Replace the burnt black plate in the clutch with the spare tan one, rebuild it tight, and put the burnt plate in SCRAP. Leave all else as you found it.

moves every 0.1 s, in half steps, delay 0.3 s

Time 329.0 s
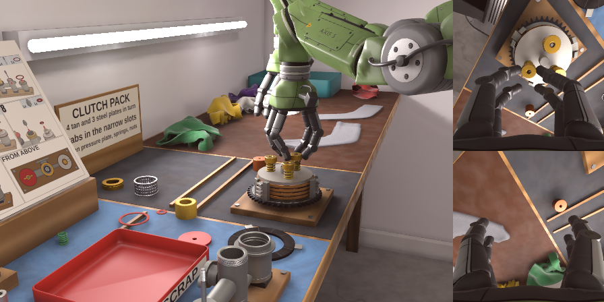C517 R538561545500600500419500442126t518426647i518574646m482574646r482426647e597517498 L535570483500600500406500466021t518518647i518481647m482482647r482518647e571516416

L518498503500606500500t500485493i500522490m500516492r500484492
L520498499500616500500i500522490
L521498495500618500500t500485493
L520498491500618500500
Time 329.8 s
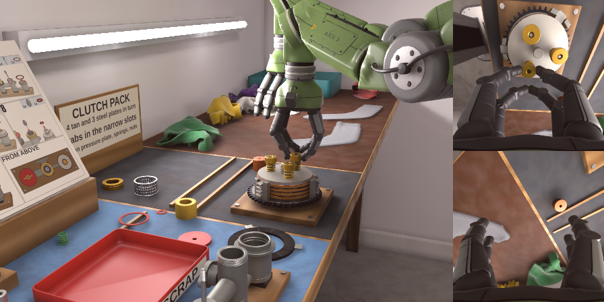C517 R538561545500600500419500442126t518426647i518574646m482574646r482426647e598517498 L538570483500600500412501547018t518517646i518483646m482495642r482506642e573519415

L505498479500616500500
L501498478500616500500t500485494i500520491r500490495
L498498484500592500500t500493498i500510497m500505498r500495498
L499498490500552500500t499500500i500499500m500500501r500500501
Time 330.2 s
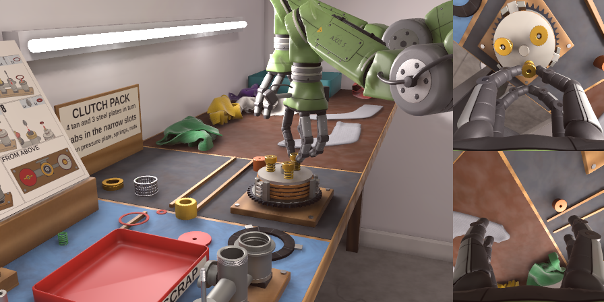C517 R538561545500600500419500442126t518426647i518574646m482574646r482426647e597517498 L541570480500600500478500597018t519517646i518483646m482495642r482506642e574523412

L502498498500492500500t500501500i500499500m500499500r500501500
L503498507500432500500t500501500i500499500m500499500r500502500
L502498512500396500500t500502499i500498499m500498499r500502499
L500500516500384500500t500502500i500497500m500497500r500503500
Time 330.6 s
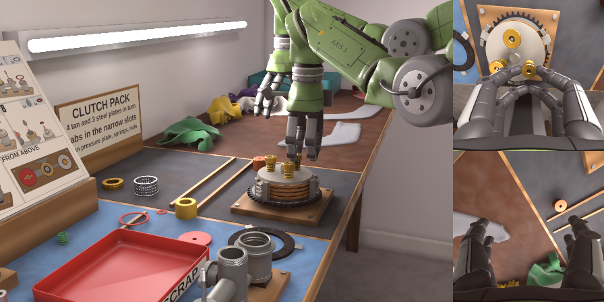C517 R538561545500600500419500442126t518426647i518574646m482574646r482426647e597517498 L540570477500600500540500592019t519518647i518483646m482494643r482507643e575526410

L498500516500382500500t500502499i500497500m500497500
L494498515500380500500t500501500i500499500m500494501r500506501
L490498511500382500500m500491502r500508502
L487498508500382500500i500499500m500491503r500509503
